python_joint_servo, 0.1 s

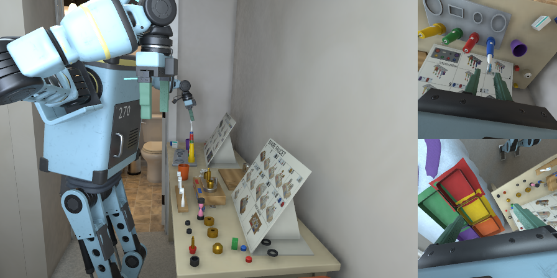R joints 122 77 -84 110 -74 115 -143, 337 -428 1232, 0 0 -100, 0 100 0, 110. L joints 92 121 -91 97 95 -68 -11, 183 718 1035, 26 7 -96, -23 97 0, 31. Torso joints 515. Base. Camera 549 -1049 1317, -14 97 -22, 99 15 4
right.servo_j([2.124, 1.345, -1.466, 1.919, -1.289, 2.010, -2.499])
right.gripper.move(0.110)
left.servo_j([1.600, 2.106, -1.592, 1.694, 1.658, -1.186, -0.191])
left.gripper.move(0.031)
torso.move(0.515)
base.move(0.000, 0.000, 0.000)

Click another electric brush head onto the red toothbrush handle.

right.servo_j([2.123, 1.344, -1.467, 1.918, -1.290, 2.009, -2.499])
left.servo_j([1.587, 2.119, -1.516, 1.777, 1.649, -1.246, -0.112])
